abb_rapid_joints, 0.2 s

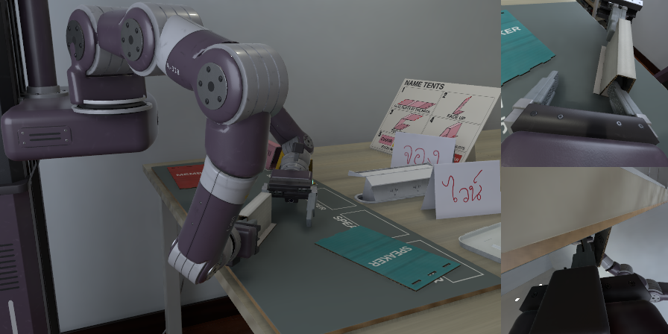R joints 65 90 6 113 -107 -69 152, 294 -219 57, 63 75 -19, -76 65 0, 2. L joints -20 78 37 27 -118 -73 -142, 407 -138 31, -46 -73 -51, -84 54 -1, 94. Torso joints 730. Base. Camera 29 -977 400, 32 91 -27, 94 -33 0
T_ROB_R: MoveAbsJ [64.9,89.7,5.6,112.7,-107.0,-69.0,152.5], vmax, fine, tool0;
T_ROB_R: g_MoveTo 1.9;
T_ROB_L: MoveAbsJ [-20.1,77.6,37.5,27.2,-118.5,-73.0,-142.1], vmax, fine, tool0;
T_ROB_L: g_MoveTo 93.8;
Set_torso [729.9];
Set_base [0.0,0.0,0.0];

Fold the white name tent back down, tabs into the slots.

T_ROB_R: MoveAbsJ [65.1,89.6,5.9,113.0,-107.0,-68.8,151.8], vmax, fine, tool0;
T_ROB_R: g_MoveTo 0.0;
T_ROB_L: MoveAbsJ [-20.2,77.2,38.0,27.3,-118.4,-72.5,-142.8], vmax, fine, tool0;
Set_base [0.0,0.1,0.0];
